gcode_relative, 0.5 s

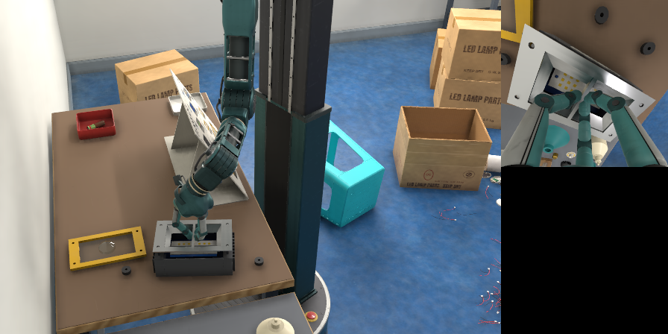R 370 160 93, 0 -1 -100, -78 63 -1, 1, tips 0 -13 151, 5 3 151, -6 3 150. Base. Camera 988 1107 1117, -53 -62 -58, -76 65 0

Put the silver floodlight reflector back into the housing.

G91 G1 X0.1 Y0.1 Z-2.3 A0.0 B0.0 C0.0 S23.4
